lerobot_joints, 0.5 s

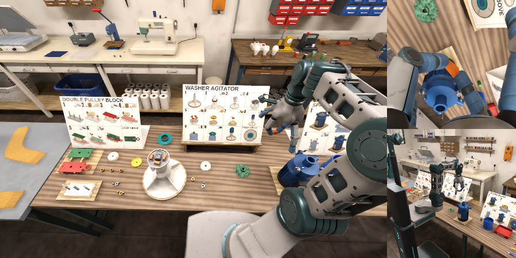R joints 59 -60 -4 108 5 75 64, 454 -152 277, 2 -2 -100, 36 -93 3, 18, tips 0 -18 157, 97 0 156, 0 19 158, -99 0 155. Torso joints 594. Base. Head 3 49. Camera 18 167 764, 66 3 -75, 5 -100 0
{"j1.pos": 58.8, "j2.pos": -59.5, "j3.pos": -4.2, "j4.pos": 107.6, "j5.pos": 5.4, "j6.pos": 75.4, "j7.pos": 64.1, "grip.pos": 11, "thumb_x.pos": 0.0, "thumb_y.pos": -18.5, "thumb_z.pos": 157.0, "index_x.pos": 97.4, "index_y.pos": 0.0, "index_z.pos": 155.6, "middle_x.pos": 0.0, "middle_y.pos": 18.6, "middle_z.pos": 157.7, "ring_x.pos": -98.5, "ring_y.pos": 0.0, "ring_z.pos": 154.9, "t1.pos": 594.1, "forward.pos": 0.0, "left.pos": 0.0, "turn_left.pos": 0.0, "pan.pos": 3.0, "tilt.pos": 48.6}

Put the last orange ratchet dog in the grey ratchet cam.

{"j1.pos": 48.4, "j2.pos": -69.9, "j3.pos": -7.7, "j4.pos": 109.4, "j5.pos": 3.5, "j6.pos": 77.7, "j7.pos": 46.8, "grip.pos": 2, "thumb_x.pos": 0.0, "thumb_y.pos": -4.6, "thumb_z.pos": 150.4, "index_x.pos": 97.7, "index_y.pos": 0.0, "index_z.pos": 155.5, "middle_x.pos": 0.0, "middle_y.pos": -4.4, "middle_z.pos": 144.7, "ring_x.pos": -96.9, "ring_y.pos": 0.0, "ring_z.pos": 155.7, "t1.pos": 594.1, "forward.pos": 0.0, "left.pos": 0.0, "turn_left.pos": 0.0, "pan.pos": 3.1, "tilt.pos": 48.6}
